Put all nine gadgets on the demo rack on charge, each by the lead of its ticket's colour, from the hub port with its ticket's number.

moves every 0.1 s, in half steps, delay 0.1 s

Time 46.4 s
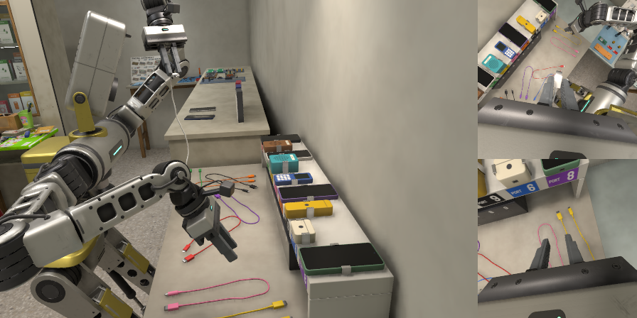C521 R489617406550586501502500400031e406578359 L453532491523586455412499453015e440534567

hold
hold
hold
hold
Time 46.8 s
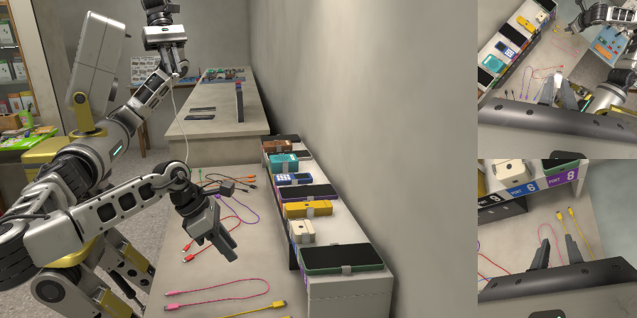C521 R489617406550586501502500400031e406578359 L453532491523586455412499453015e440534567

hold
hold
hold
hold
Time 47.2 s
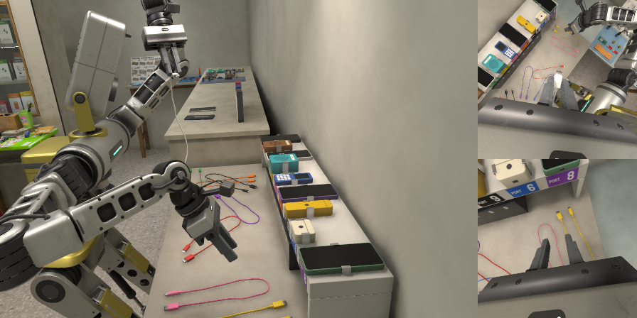C521 R489617406550586501502500400031e406578359 L453532491523586455412499453015e440534567

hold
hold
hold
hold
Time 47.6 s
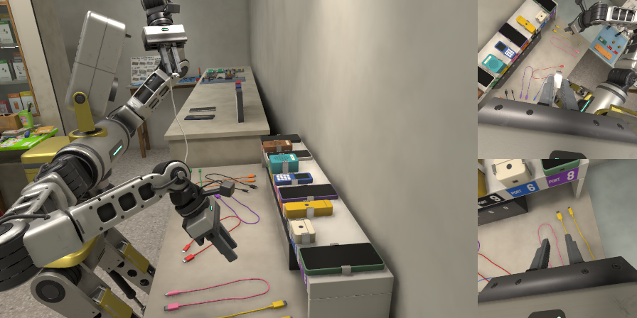C521 R489617406550586501502500400031e406578359 L453532491523586455412499453015e440534567

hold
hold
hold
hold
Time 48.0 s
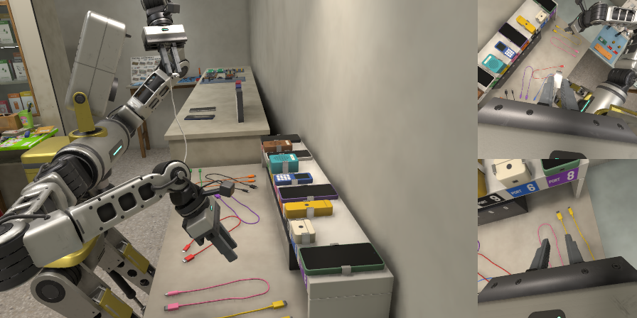C521 R489617406550586501502500400031e406578359 L453532491523586455412499453015e440534567

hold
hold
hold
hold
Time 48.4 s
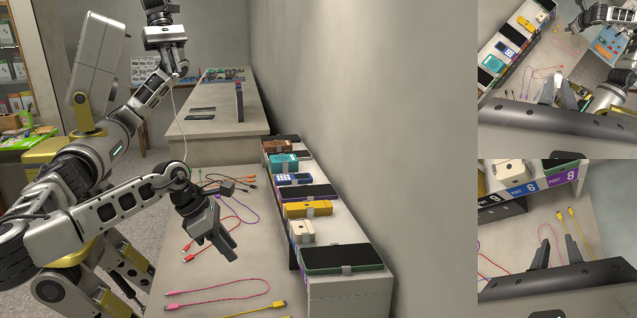C521 R489617406550586501502500400031e406578359 L453532491523586455412499453015e440534567

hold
R499496511500496500500 L501496502499500498500
R499492523500492500500e509486503 L500492506
R498486545500486500500 L499484515497498497500
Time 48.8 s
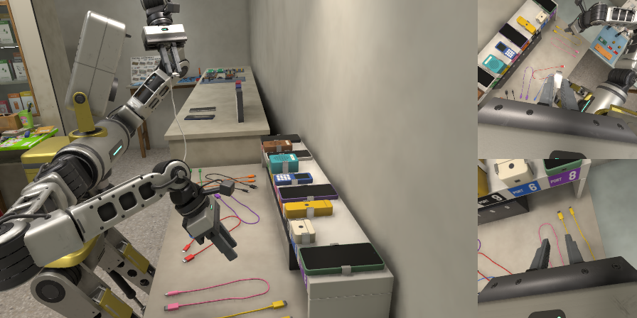C521 R489616409550586503506500400031e407577360 L453530491524586455412500453015e440534568

R498480562500478500500 L501476521495496497500
R496476577501470502500 L501470527494496496500
R496474588501466502500 L499468530494496496500
R494476590500466500500 L499476534492494496500e480500528
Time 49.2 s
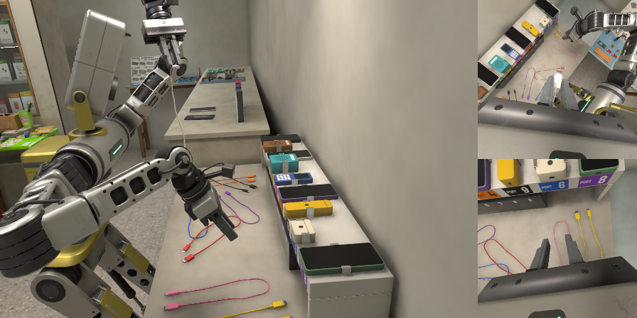C521 R488611424548587512525500403031e415572362 L454525496527584452413501451015e438533571

R492480589500466500500e544470523 L499486540492494496500
R491482587500466500500 L498494545494494496500
R492486585500466500500 L499498547494494496500
R494492584502466499500 L501500546494496496500
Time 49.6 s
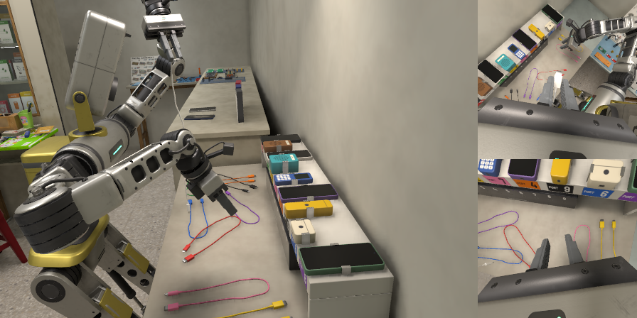C521 R487608442544587523548499412031e426566368 L453523506532580450415501447015e434535579

R494494582502466499500 L503498546494496496500
R493500580501466502500e544482536 L500498544494496496500
R492502577501466502500 L500500544494494496500
R492504572502466499500 L501500546495494497500
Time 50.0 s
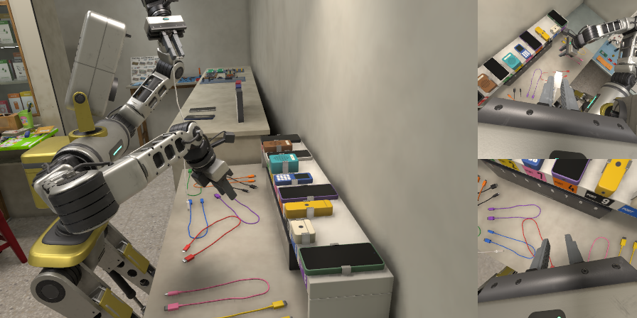C521 R485607462535587535571500429031e435563376 L454523516537576447417501444015e432540586

R492506570502466499500 L502498544495496497500
R491506568500466500500 L502498544495496497500
R491508568500466500500 L503498546494496496500
R489510567502466499500e537500540 L501498546494496496500e479518532
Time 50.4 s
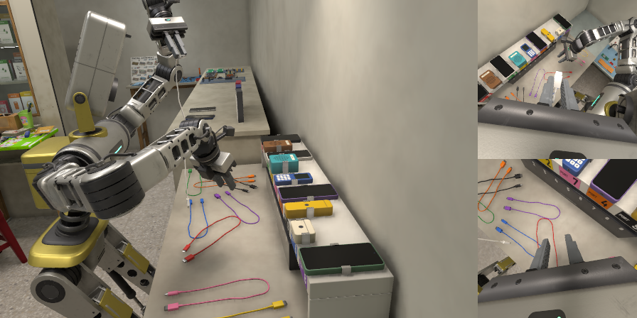C521 R484609476525587543586500449031e444563384 L454523526541573445419501441015e429544593

R488512565502466499500 L499500542497496497500
R487516563500466500500 L499500542497496497500
R487516563500466500500 L502500544497496497500
R485516564500466500500 L503500546497496497500
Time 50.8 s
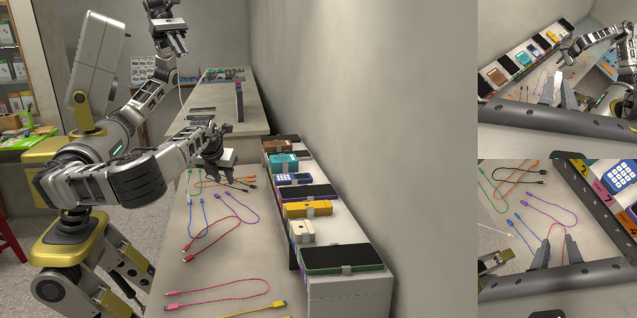C521 R481612490513587548596500473031e452565394 L454523535544570444421501439015e425547598

R484516565502466499500 L502500544497496497500
R484520565502466499500e529512556 L503498546495496497500
R484522566500466500500 L503498547497496497500
R485524568500466500500 L503498547497496499500
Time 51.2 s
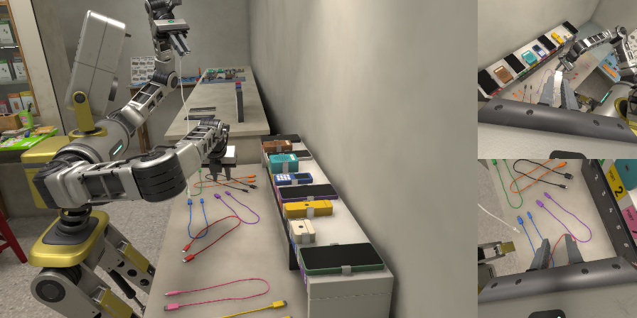C521 R478616502502587550600500495031e459568405 L455522544547568443422501437015e422551602

R485526568500466500500 L503498546497496499500
R484528571502466499500 L504498543497496499500e474510517
R482532573502466499500 L503498546499496496500
R483540575500468500500 L503498546e475508515
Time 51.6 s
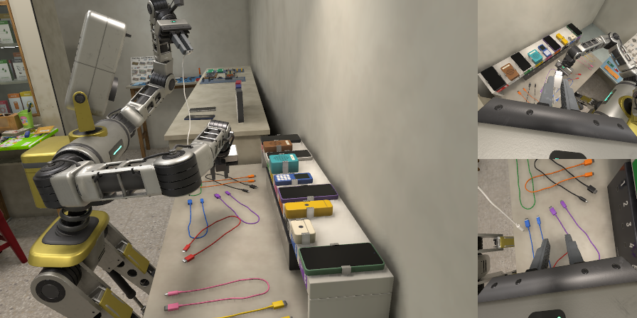C521 R475622518489587549598501520031e464574421 L456522554549566444424501435015e418554606

R485550575500470500500 L504498545497498499500
R485560568500474500500 L503500547497496499500
R484562565502476499500e497538573 L503500547
R485558558501480497500 L501500542499498498500
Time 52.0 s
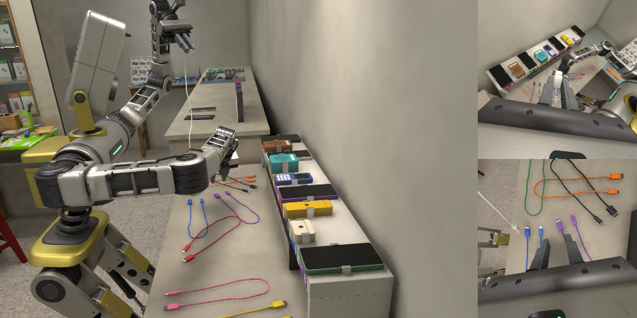C521 R471635534478586545591501542031e465583438 L457522565551565444425501433015e414555608

R487552549499484498500 L501500534
R491538535500488500500 L502502525500498500500
R494522521 L503500514
R497510509502498499500
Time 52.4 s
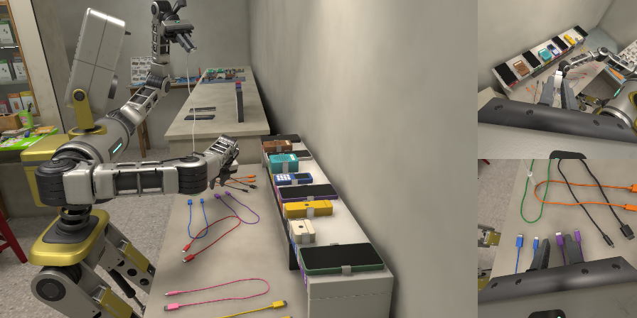C521 R470642541475586544587501549031e463588448 L457522569552565444426501433015e413556609

hold
hold
hold
hold
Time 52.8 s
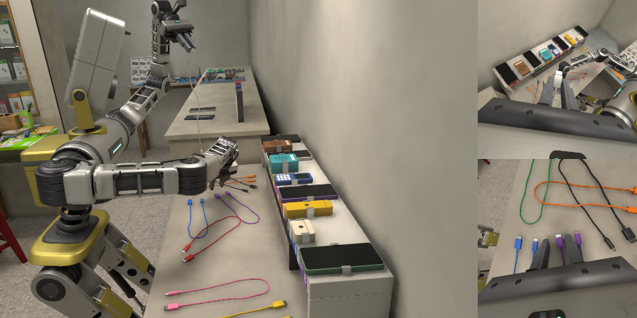C521 R469643541475586544587500549031e463589448 L457522569552565444426501433015e413556609

hold
hold
hold
hold
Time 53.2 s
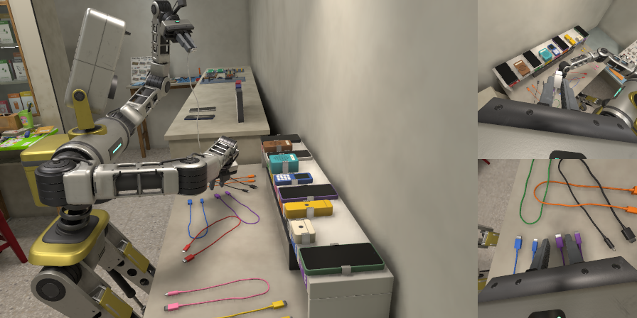C521 R469643541475586544587500549031e463589448 L457522569552565444426501433015e413556609

hold
hold
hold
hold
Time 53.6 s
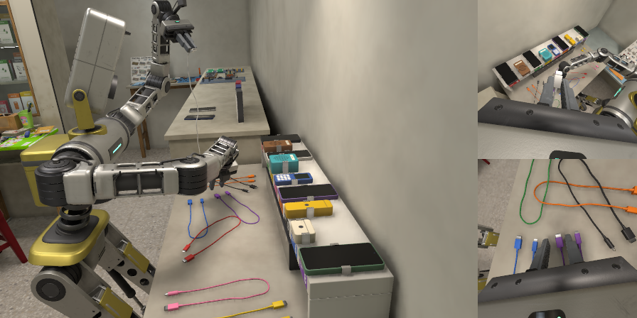C521 R469643541475586544587500549031e463589448 L457522569552565444426501433015e413556609

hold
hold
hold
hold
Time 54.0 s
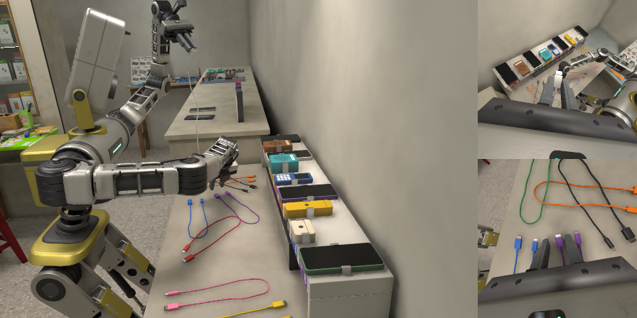C521 R469643541475586544587500549031e463589448 L457522569552565444426501433015e413556609

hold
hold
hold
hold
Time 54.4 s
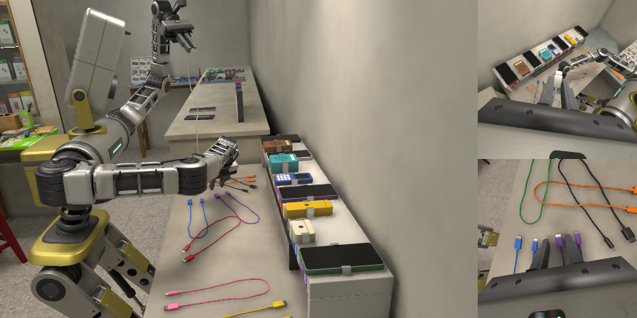C521 R469643541475586544587500549031e463589448 L457522569552565444426501433015e413556609

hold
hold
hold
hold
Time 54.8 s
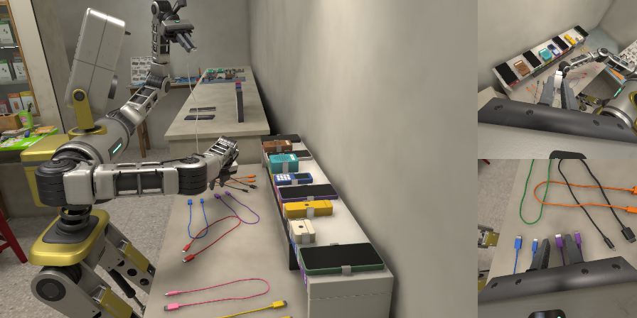C521 R469643541475586544587500549031e463589448 L457522569552565444426501433015e413556609

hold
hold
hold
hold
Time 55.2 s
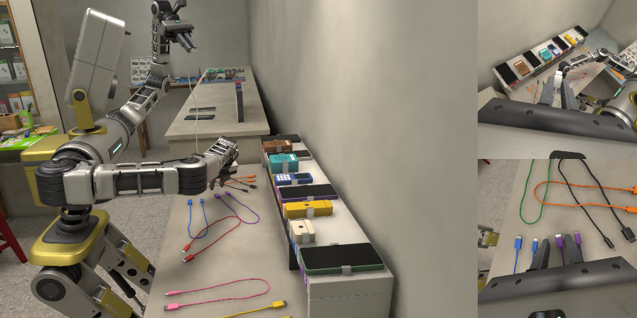C521 R469643541475586544587500549031e463589448 L457522569552565444426501433015e413556609

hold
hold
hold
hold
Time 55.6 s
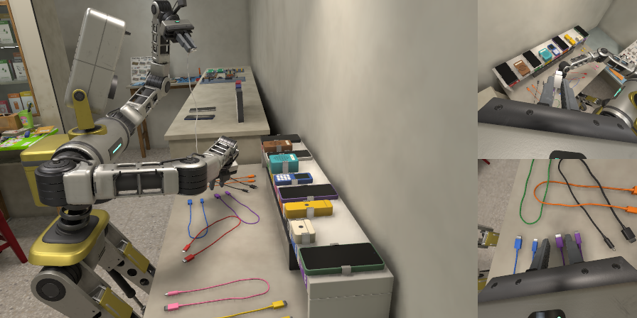C521 R469643541475586544587500549031e463589448 L457522569552565444426501433015e413556609

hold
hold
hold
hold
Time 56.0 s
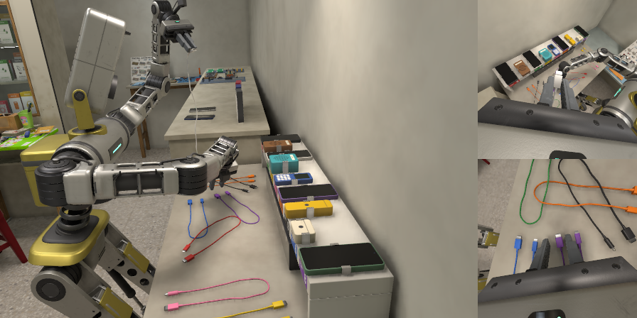C521 R469643541475586544587500549031e463589448 L457522569552565444426501433015e413556609

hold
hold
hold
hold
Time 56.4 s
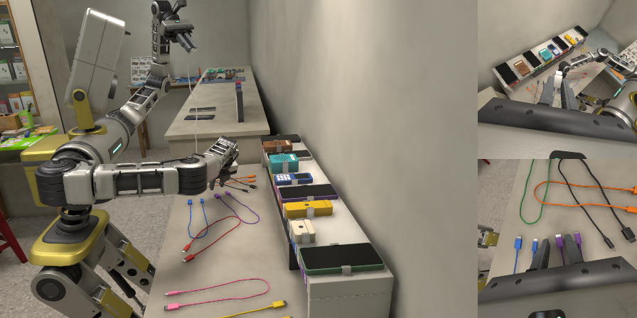C521 R469643541475586544587500549031e463589448 L457522569552565444426501433015e413556609

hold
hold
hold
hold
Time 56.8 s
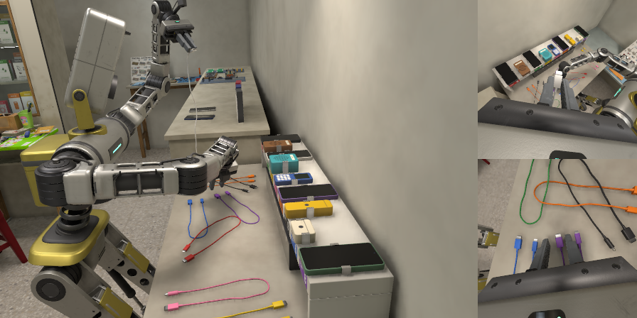C521 R469643541475586544587500549031e463589448 L457522569552565444426501433015e413556609

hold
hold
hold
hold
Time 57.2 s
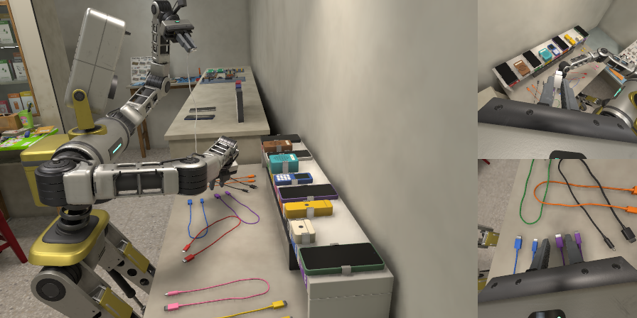C521 R469643541475586544587500549031e463589448 L457522569552565444426501433015e413556609

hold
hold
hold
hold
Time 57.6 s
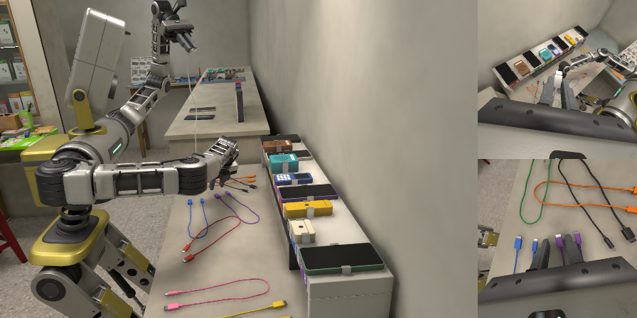C521 R469643541475586544587500549031e463589448 L457522569552565444426501433015e413556609

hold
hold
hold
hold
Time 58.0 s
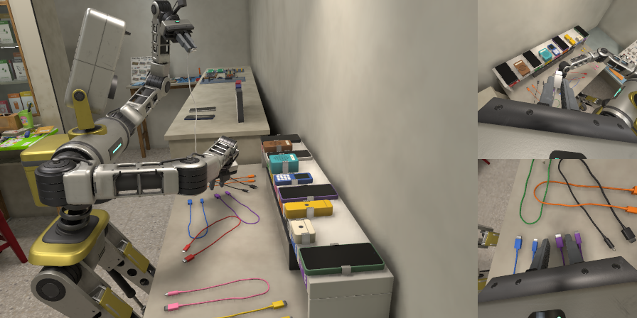C521 R469643541475586544587500549031e463589448 L457522569552565444426501433015e413556609

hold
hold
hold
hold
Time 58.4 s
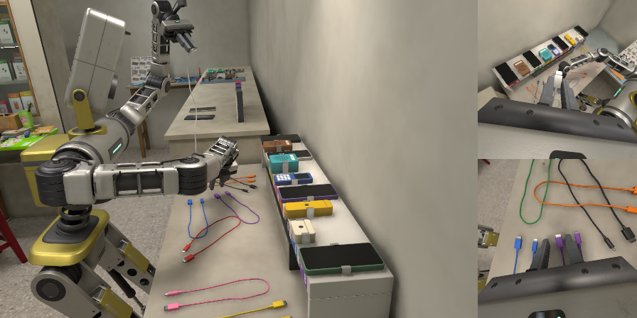C521 R469643541475586544587500549031e463589448 L457522569552565444426501433015e413556609

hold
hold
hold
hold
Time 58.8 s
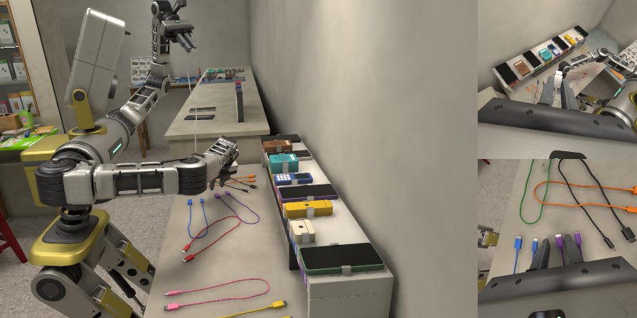C521 R469643541475586544587500549031e463589448 L457522569552565444426501433015e413556609

R500504500
R500512500
R499520498
R499528498497498499500
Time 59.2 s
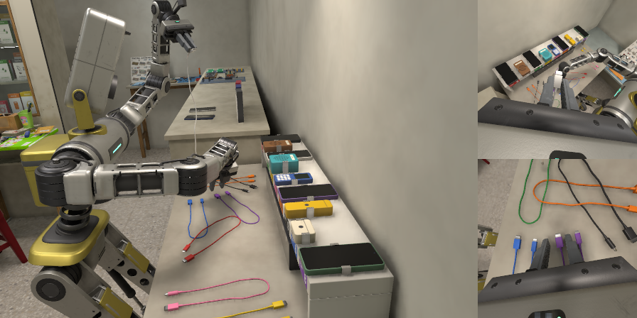C521 R469645541475586544587500549031e463590448 L457522569552565444426501433015e413556609

R501532497
R502530499
R502524499
R500516500
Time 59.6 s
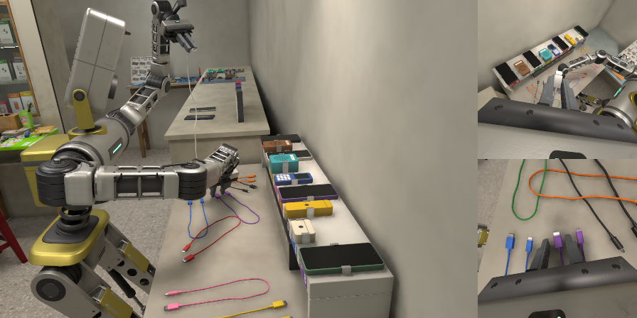C521 R470651541475587543587500549031e462593449 L457522569552565444426501433015e413556609

R503508501
hold
R500500500
hold
R500500500500500500469
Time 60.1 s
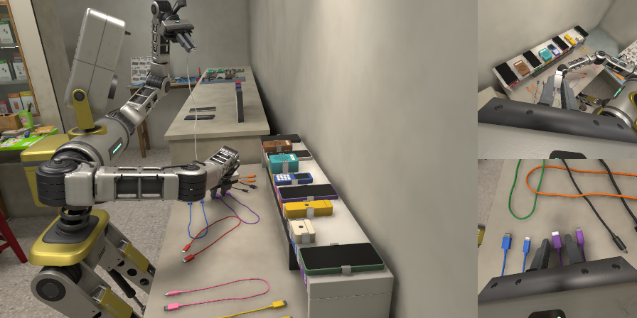C521 R470652541475587543587500549031e462594449 L457522569552565444426501433015e413556609

hold
hold
hold
hold
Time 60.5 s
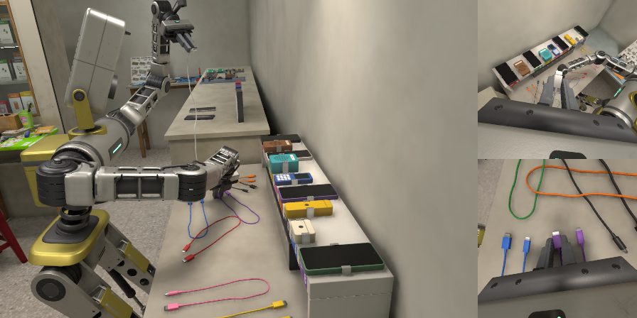C521 R470652541475587543587500549015e462594449 L457522569552565444426501433015e413556609

hold
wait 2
R499496498500502500500
R501488497500504500500
R506476494500506500500
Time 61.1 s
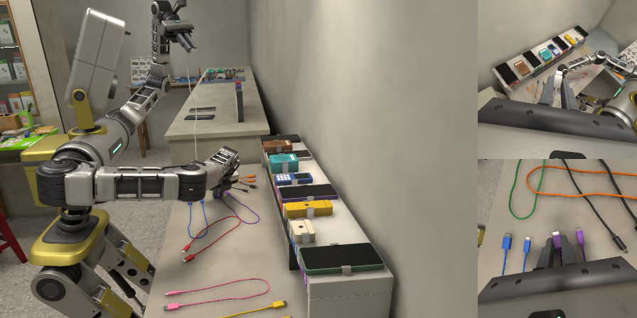C521 R470651541476587543588500548015e462593449 L457522569552565444426501433015e413556609

R509464491500508500500
R512450485502512499500e510464473
R513438483502516499500
R517430482500520500500
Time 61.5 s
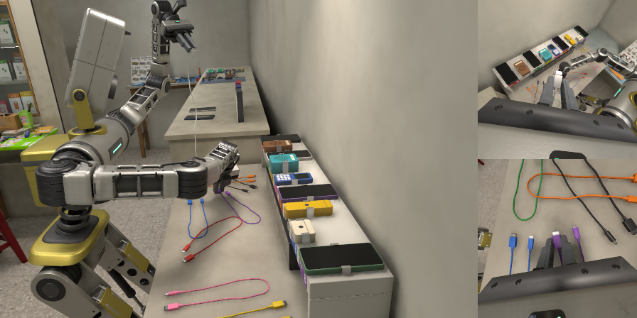C521 R472643538480587545591499542015e464587443 L457522569552565444426501433015e413556609

R520424483500522500500
R520422483500524500500
R519422481501524502500e501448472
R516424480501524502500
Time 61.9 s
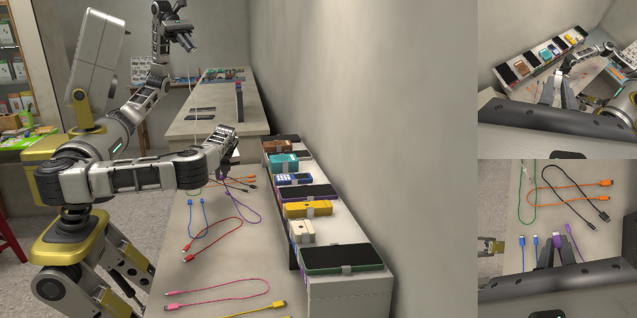C521 R476627535488587548597499526015e465577437 L457522569552565444426501433015e413556609

R516422480500526500500
R519422481500528500500
R520422483502528499500
R522422484503528501500e489448485
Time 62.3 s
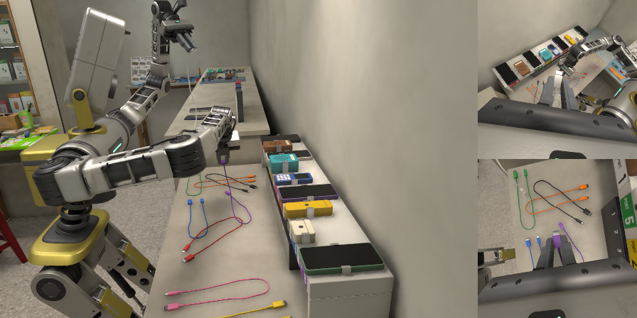C521 R480610530497586550600500506015e464566432 L457522569552565444426501433015e413556609

R524422484500530500500
R522420484500530500500
R516418486502530499500
R515416487504530499500
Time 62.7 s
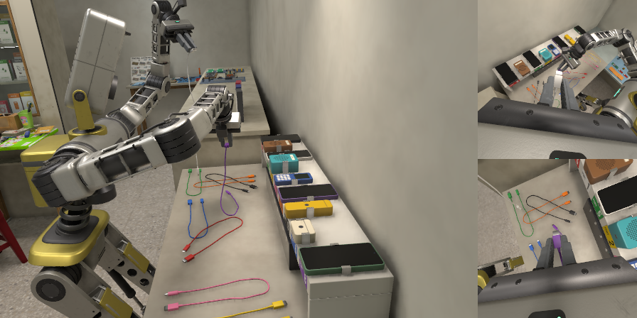C521 R485591526510586550598500482015e460555430 L457522569552565444426501433015e413556609

R513414487504530499500e477446495
R510416486502530499500
R508418487502530499500
R504420488504528499500
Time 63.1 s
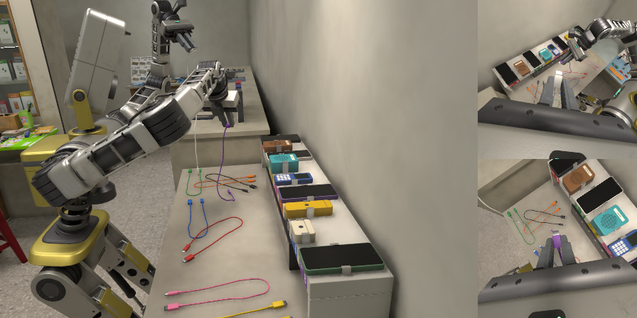C521 R487575524520585549593500463015e455545430 L457522569552565444426501433015e413556609

R503418489506526498500e472452503
R501418491505526496500
R503420495505526496500
R505420496505526496500
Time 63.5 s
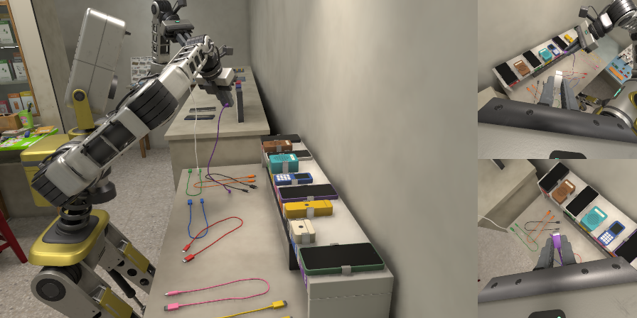C521 R487555522533582547582500443015e449535431 L457522569552565444426501433015e413556609

R506418494507526496500
R505418490506528494500
R504420486506528494500e461460517
R504430482508530491500
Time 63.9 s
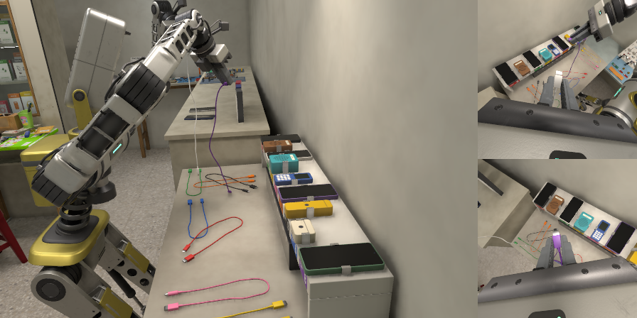C521 R488540520543579543571500430015e442527436 L457522569552565444426501433015e413556609

R503442472506532492500
R501456451506530492500
R494468432504528494500
R488476420504524494500e473482437
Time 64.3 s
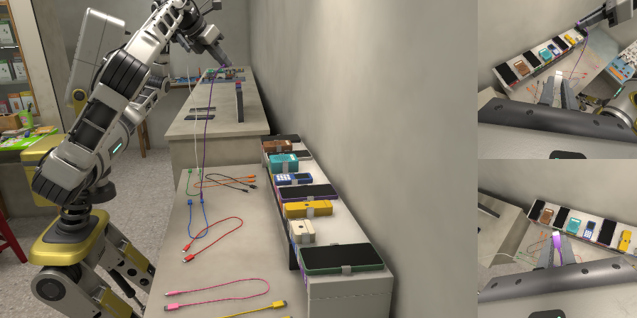C521 R488528510558574535551500414015e436522431 L457522569552565444426501433015e413556609

R484482419503520495500
R477486419501518496500
R477490419501516497500
R477490419501516497500
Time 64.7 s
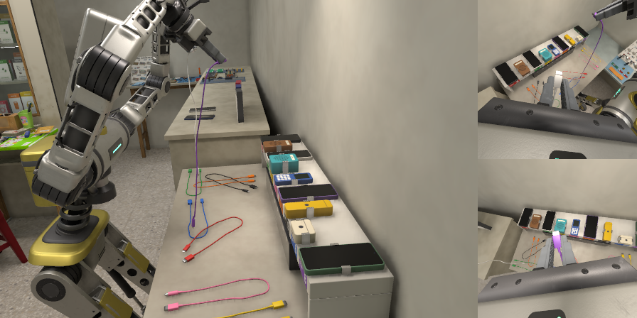C521 R484525493565571527539500408015e431520417 L457522569552565444426501433015e413556609

R477494419499516498500e470498441
R476496422500516500500
R476498422500516500500
R475500420500516500500
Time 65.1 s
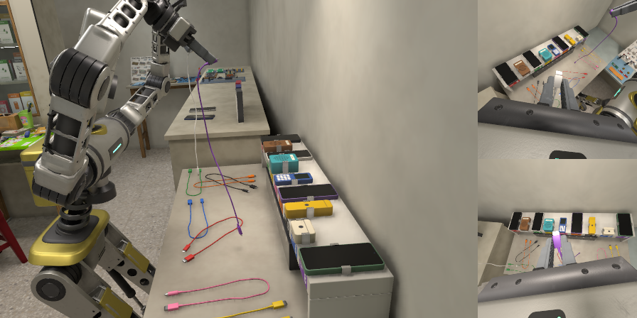C521 R478524476568570520528500404015e425521404 L457522569552565444426501433015e413556609

R473504420500516500500
R472508421498516501500e468512448
R472510421499516503500
R472512421501514502500
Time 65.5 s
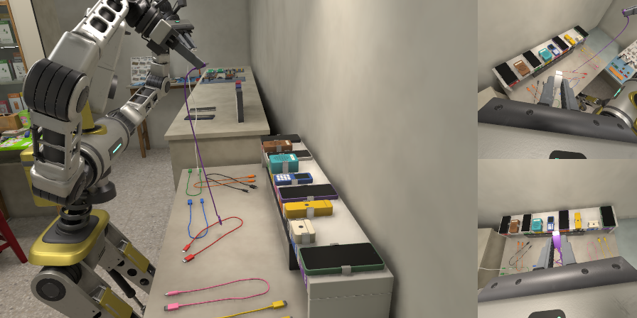C521 R473525461570570513518500402015e418524392 L457522569552565444426501433015e413556609

R472516421500514500500
R472518427498512501500
R474518435499510503500e472526459
R478518448501508502500
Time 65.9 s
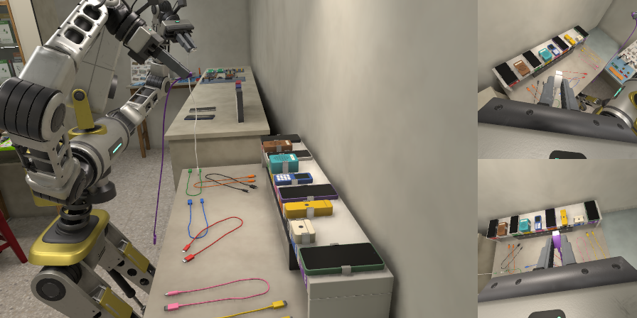C521 R466529443571570506508500400015e413530382 L457522569552565444426501433015e413556609

R484516459500506500500
R491510473500504500500
R494506483500504500500
R496502493
